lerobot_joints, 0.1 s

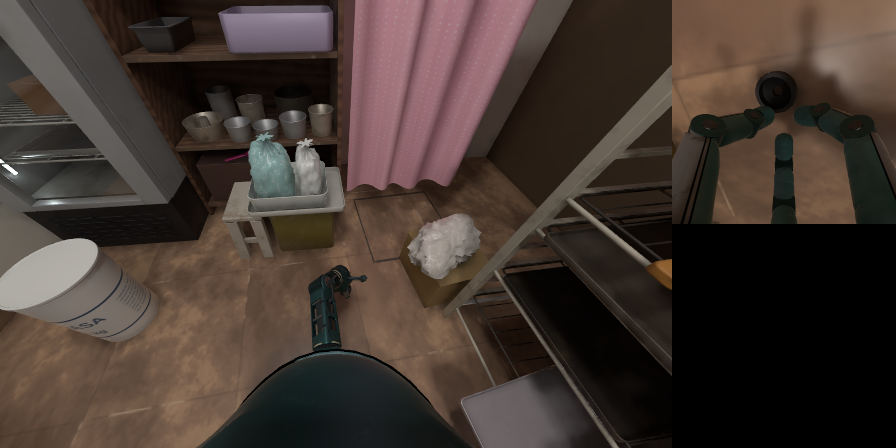R joints -7 9 76 -45 -48 -120, 530 -23 82, 21 -14 -97, -82 52 -25, 22, tips 0 -19 153, 17 10 152, -17 10 153. Torso joints 41. Base. Head 0 48. Camera 109 0 935, 67 0 -74, 0 -100 0
{"j1.pos": -7.5, "j2.pos": 9.2, "j3.pos": 76.0, "j4.pos": -44.7, "j5.pos": -48.3, "j6.pos": -120.5, "grip.pos": 15, "thumb_x.pos": 0.0, "thumb_y.pos": -19.2, "thumb_z.pos": 152.5, "index_x.pos": 17.0, "index_y.pos": 9.8, "index_z.pos": 152.4, "middle_x.pos": -17.1, "middle_y.pos": 9.9, "middle_z.pos": 152.6, "t1.pos": 41.5, "forward.pos": 0.0, "left.pos": 0.0, "turn_left.pos": 0.0, "pan.pos": 0.1, "tilt.pos": 48.0}

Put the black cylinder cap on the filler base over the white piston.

{"j1.pos": -7.6, "j2.pos": 10.2, "j3.pos": 70.3, "j4.pos": -48.5, "j5.pos": -44.8, "j6.pos": -115.0, "grip.pos": 16, "thumb_x.pos": 0.0, "thumb_y.pos": -19.7, "thumb_z.pos": 152.6, "index_x.pos": 17.3, "index_y.pos": 9.7, "index_z.pos": 152.5, "middle_x.pos": -17.5, "middle_y.pos": 9.8, "middle_z.pos": 152.8, "t1.pos": 41.5, "forward.pos": 0.0, "left.pos": 0.0, "turn_left.pos": 0.0, "pan.pos": 0.2, "tilt.pos": 48.0}
